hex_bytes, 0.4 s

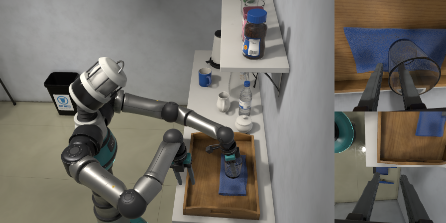R 1 1081 896, 17 99 -2, 97 -17 -15, 39. L 212 1210 1053, 21 98 4, 4 -5 100, 28. Camera 1285, -4 63 77, 100 7 0

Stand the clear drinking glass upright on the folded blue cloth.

80080080080080080081D8568134A28027F980199C
